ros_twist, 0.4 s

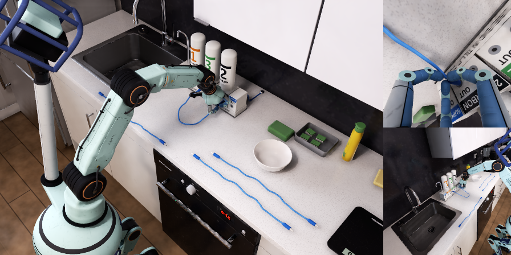R 629 70 957, 44 7 -89, 86 26 44, 9, tips 0 -16 133, 11 2 131, -10 2 132. Base. Camera -201 -886 2080, 41 58 -71, 81 -58 0

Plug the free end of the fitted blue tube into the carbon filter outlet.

twist: {linear: {x: 0.001, y: -0.002, z: 0.006}, angular: {x: 0.00, y: 0.00, z: 0.00}}
gripper: {position: 0.000}
thumb: {thumb_x: 0.000, thumb_y: -0.004, thumb_z: 0.002}
index: {index_x: 0.004, index_y: 0.001, index_z: 0.002}
middle: {middle_x: -0.002, middle_y: 0.001, middle_z: 0.002}
cmd_vel: {linear: {x: 0.000, y: 0.000}, angular: {z: 0.000}}
